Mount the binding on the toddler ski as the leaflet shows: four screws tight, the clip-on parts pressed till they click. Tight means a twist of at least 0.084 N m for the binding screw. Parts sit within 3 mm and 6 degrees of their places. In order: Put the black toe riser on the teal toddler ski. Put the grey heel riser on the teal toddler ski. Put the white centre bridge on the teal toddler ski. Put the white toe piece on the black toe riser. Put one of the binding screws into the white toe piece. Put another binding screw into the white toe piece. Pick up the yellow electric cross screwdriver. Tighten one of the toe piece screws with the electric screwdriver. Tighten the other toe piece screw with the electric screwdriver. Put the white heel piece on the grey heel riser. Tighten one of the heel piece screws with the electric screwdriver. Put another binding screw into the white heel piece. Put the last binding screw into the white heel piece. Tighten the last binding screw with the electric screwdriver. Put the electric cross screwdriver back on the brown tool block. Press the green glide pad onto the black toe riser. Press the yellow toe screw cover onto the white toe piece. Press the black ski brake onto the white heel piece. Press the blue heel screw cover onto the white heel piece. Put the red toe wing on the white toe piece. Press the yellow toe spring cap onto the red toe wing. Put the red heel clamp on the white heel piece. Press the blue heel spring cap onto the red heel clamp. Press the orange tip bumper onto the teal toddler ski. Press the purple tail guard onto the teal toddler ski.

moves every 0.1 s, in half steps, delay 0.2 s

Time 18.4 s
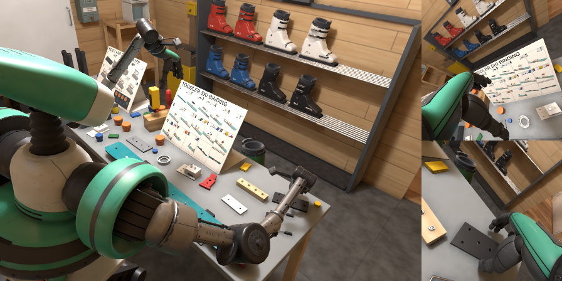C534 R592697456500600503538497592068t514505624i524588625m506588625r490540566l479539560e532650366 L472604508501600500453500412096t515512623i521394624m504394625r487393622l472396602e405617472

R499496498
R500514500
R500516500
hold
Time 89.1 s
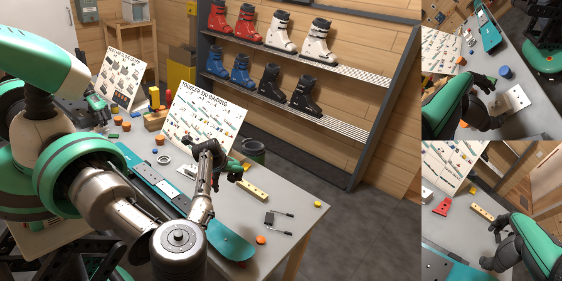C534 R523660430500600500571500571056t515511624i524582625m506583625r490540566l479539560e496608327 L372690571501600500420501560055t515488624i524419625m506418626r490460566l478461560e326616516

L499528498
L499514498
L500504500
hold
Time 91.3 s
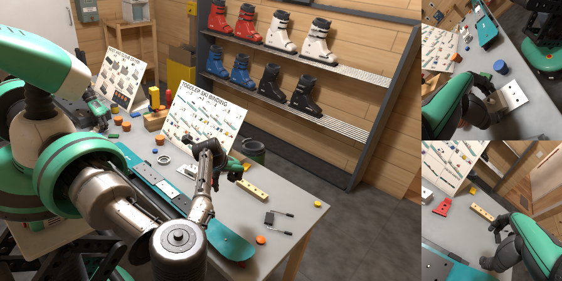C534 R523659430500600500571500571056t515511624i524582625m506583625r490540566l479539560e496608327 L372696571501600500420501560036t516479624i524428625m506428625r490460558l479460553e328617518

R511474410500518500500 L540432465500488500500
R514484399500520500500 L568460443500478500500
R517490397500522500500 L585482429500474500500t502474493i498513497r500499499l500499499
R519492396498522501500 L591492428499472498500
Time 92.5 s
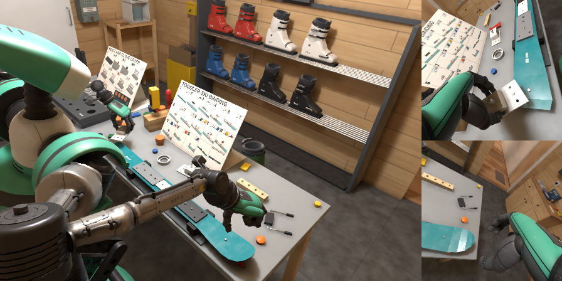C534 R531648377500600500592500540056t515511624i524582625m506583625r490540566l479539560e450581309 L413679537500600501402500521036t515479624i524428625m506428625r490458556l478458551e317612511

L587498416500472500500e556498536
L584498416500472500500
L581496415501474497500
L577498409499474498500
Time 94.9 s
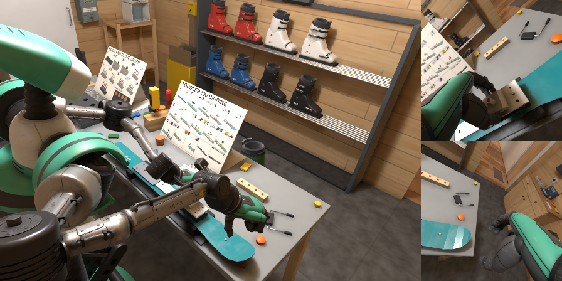C534 R532648375500600500593500538056t515511624i524582625m506583625r490540566l479539560e449583308 L495680433501600501430501429036t515479624i524428625m506428625r490458556l478458551e426630484

hold
L498504501
L498508504
L498510504e496518500
L498510501t503474492r500499499e494522499
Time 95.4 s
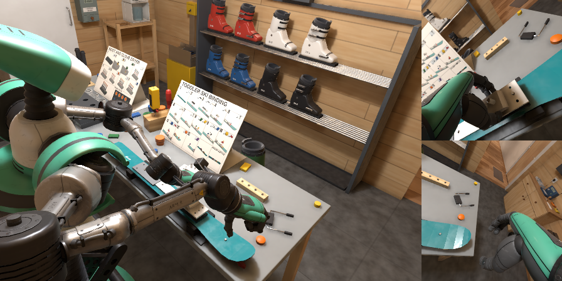C534 R532648375500600500593500538056t515511624i524582625m506583625r490540566l479539560e449583308 L495681433501600501430501429036t515479624i524428625m506428625r490458556l478458551e426630484

L497510499e495522496
L500508500e495514496
L500508500
L500506500
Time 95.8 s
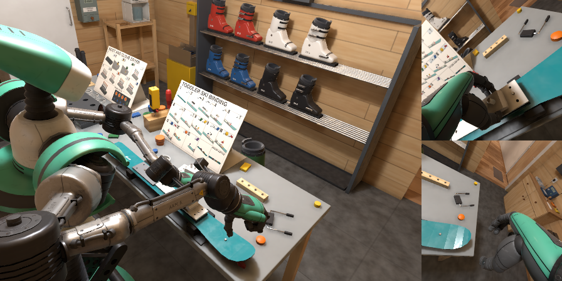C534 R532648375500600500593500538056t515511624i524582625m506583625r490540566l479539560e449583308 L494683433501600501429501429036t515479624i524428625m506428625r490457556l478458551e425634484

L500506500
L500504500
L500504500
L500506500
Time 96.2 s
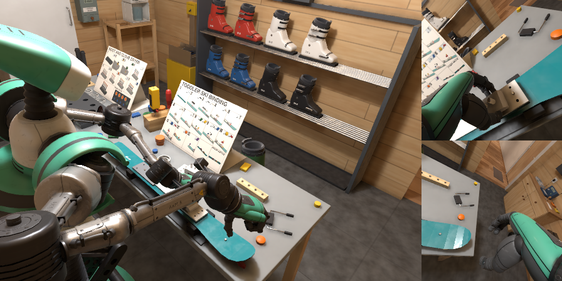C534 R532648375500600500593500538056t515511624i524582625m506583625r490540566l479539560e449583308 L494685434501600501430501429036t516479624i524428625m506428625r490457556l478458550e425635483

L500498500
hold
hold
hold
hold
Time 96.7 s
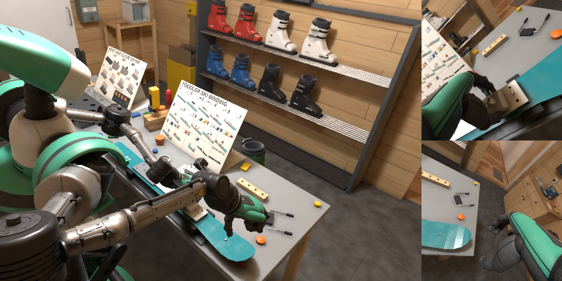C534 R532648375500600500593500538056t515511624i524582625m506583625r490540566l479539560e449583308 L494685434501600500430501429036t516479624i524428625m506428625r490457556l478458550e425635483

hold
L500500500t502479495i499511498m499511497
Lt501492499i500504499m500504499
Lt500501500i500499500m500499500
Lt500501500i500499500
Lt500501500i500498500m500498500
Lt500502500i500498500m500498500
Lt500505500i500495500m500495500r500500501l500500501
Lt500506500i500495500m500494500r500502504l500502504
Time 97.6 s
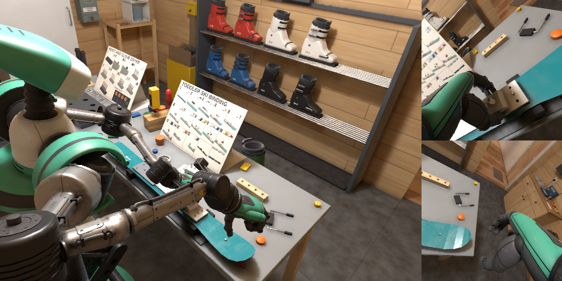C534 R532648375500600500593500538056t515511624i524582625m506583625r490540566l479539560e449583308 L495685434501600500430501429041t515482624i524426625m506426626r490457556l478458550e425635483

Lt500504500m500496500r500503505l501503504
Lt500501500r500502506l500501504
Ll500500502
L500490500l500500502
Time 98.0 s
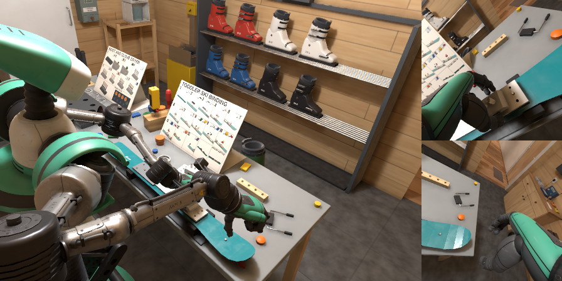C534 R532648375500600500593500538056t515511624i524582625m506583625r490540566l479539560e449583308 L495685434501600500430501429052t515487624i524421625m506420626r490460560l478461554e425635483

L500480500r500500502
L500474500r500500502l501500502
L498476501r500500502
Lr500500502l500500502
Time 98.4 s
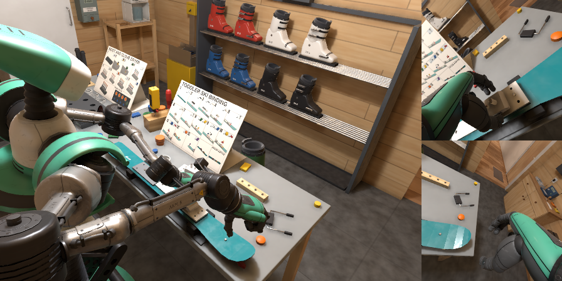C534 R532648375500600500593500538056t515511624i524582625m506583625r490540566l479539560e449583308 L494682433501600500429501429052t515487624i524420625m506420626r490460564l478461557e425635484

L500496500
Ll500500501
Ll501500501
Ri500501500
Rt500498501i500504501m500496499
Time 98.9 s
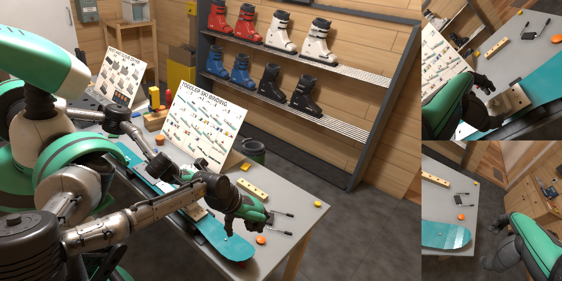C534 R532648375500600500593500538056t515511624i524582625m506583625r490540566l479539560e449583308 L494680434501600501430501429052t515487624i524420625m506420626r490460566l479461559e425634484

Rt500491501i497511501m499483491
Rt500483500i495518500m499469475
Rt500481498i494516498m500467461
Rt500486498i494511497m501480462
Ri498506498m500493480
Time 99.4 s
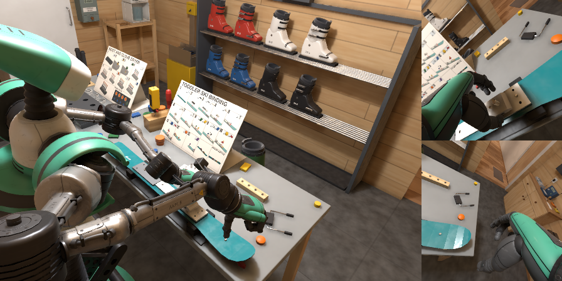C534 R532648375500600500593500538064t515498625i520598626m505557607r490540566l479539560e449583308 L494680434501600500430501429052t515487624i524420625m506420626r490460566l479461559e425634484

Ri498503499m501498493
Rm500500496
hold
Rm500500497
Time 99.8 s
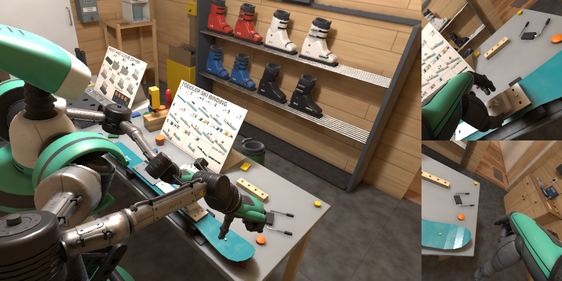C534 R532648375500600500593500538072t515488623i516606624m506543578r490540566l479539560e449583308 L494680433501600500429501429052t515487624i524420625m506420626r490460566l479461559e425634484

hold
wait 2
R501494513500498500500t500501500i500499500 L497480502
R503494531500496500500t500502501i500495502 L492462510
R508512561498494501500t500505502i500494502 L475456535e488470541
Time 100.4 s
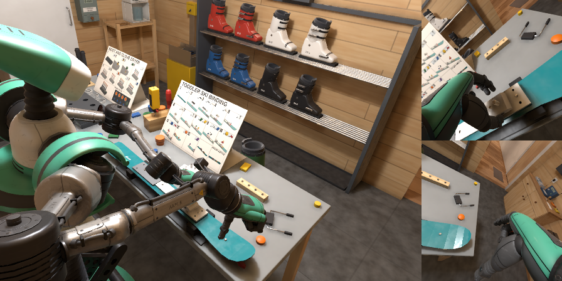C534 R532648375500600500593500538072t515488623i515606624m506543574r490540566l479539560e449583308 L494680434501600500429501429052t515487624i524420625m506420626r490460566l479461559e425634484

R511534585499490503500t500506501i500493501 L456464561498498501500e473460569
R514546600499490503500t500505501i500496501 L443476579e453472582
R514548605500490500500t500507501i500495501m500500498r500501498l500500498 L436486586e438488585
R513548603500488500500t500503500i500497500m500501500r499500500l500500499 L433488588
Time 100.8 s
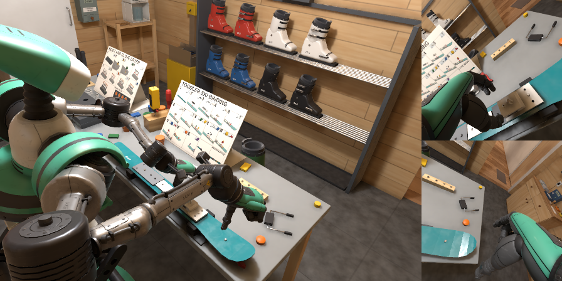C534 R533651386499600499591501542064t515492624i515599626m506543574r490540566l479539560e461584310 L489672440502600500430501429052t515487624i524420625m506420626r490460566l479461559e422628492

R513548603500488500500t500507500i500494500m500500501r500500501l500500501 L431490589
R513548603500488500500t500506499i500492494m500500501l500500501 L434490590
R513548603500490500500t500505498i500491490 L434492590499500503500e404488566
R515548602500490500500t500506493i500495492 L432490591e397482558
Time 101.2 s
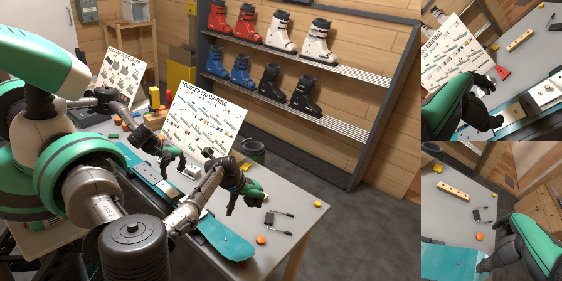C534 R537661407498600498587503549054t515499626i515593626m506544574r490540566l479539559e484596318 L476669458502600500430501429052t515487624i524420625m506420626r490460566l479461559e407627509

R516548604500488500500t500510485i500497492 L432488591e390482551
R516550604500488500500t500510484i500496493 L433488588e385484540
R516550604500488500500t500505490i501494492 L433490588e379484529
R515548602500490500500t500504495e531566594 L433490588e374480518
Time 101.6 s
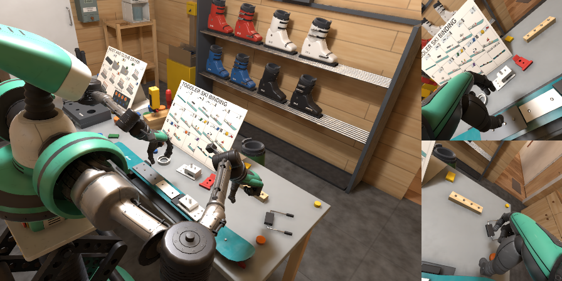C534 R540672429497600498583504556039t516510618i515583616m506544574r490540566l479539560e501616333 L462667476501600500430501429052t515487624i524420625m506420626r490460566l479461559e386624521

R515548602500490500500t501506498i501494497 L431490589499500503500
R516548604499488498500t501510498i501491499 L434488590
R515550602499488498500t500503499i500497499m500500499r500500499l500500499 L433490588
R514546597501488497500t500499500i500499500m501500500r499500500l501500500 L433490588
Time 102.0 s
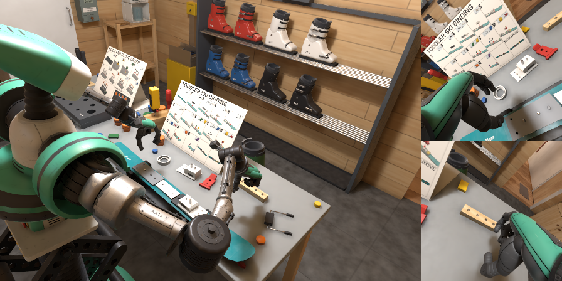C534 R542682451495600497578506563028t516518607i516576608m506544574r490540566l479539560e508631353 L448665495501600500430500429052t515487624i524420625m506420626r490460566l479461559e359620526

R515544587502490499500t501503500i501495500m500500501 L433488588
R511540562502494499500t501509500i500495500m500500501 L433488588
R508534531t501506500i501495500 L433490588
R505518508501498497500t500502500i500496500 L435490584
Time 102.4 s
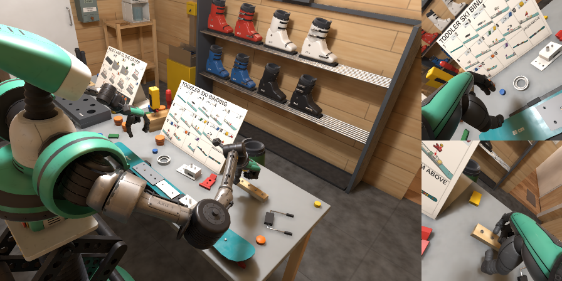C534 R545692471495600496572507569021t517522607i517571608m507544574r490540566l479539559e508640374 L434663513500600499430500429052t515487624i524420625m506420626r490460566l479461559e334616521

R503506501 L441490575
Rt500501500 L455492557
Rt500502500 L470494538
Rt500500499i500498499m500500499r500500499 L484498520
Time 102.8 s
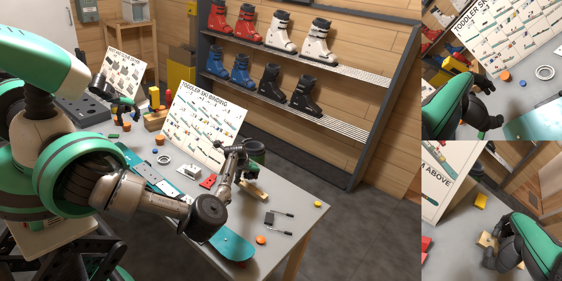C534 R546697476495600496571506570012t517528607i517565608m506544575r490540566l479539560e507642378 L420661530500600499430500429052t515487624i524420625m506420626r490460566l479461559e318611511

Rt500502499i501495499m500500497r500500497l500500498
Rt500499500i500499500m500500499r501500500l499500500 L500500500
Rt500503500i500499500m500500499r500500499l500500499
R500500500t500501501i499502501m500500502r500500502l500500501
